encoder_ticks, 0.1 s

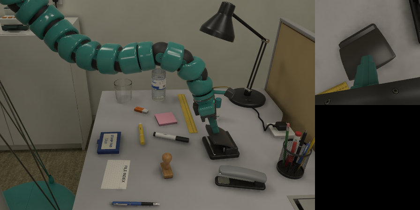R joints 21 13 26 13 37 -26 5, 475 -732 837, 20 -30 -93, -84 -55 0, 0. Torso joints 754. Camera -238 -1106 1396, 64 57 -51, 67 -74 1
2290,2194,2346,2194,2474,1748,2107,0,754

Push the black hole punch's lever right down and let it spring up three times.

2290,2189,2343,2192,2473,1755,2109,1,754
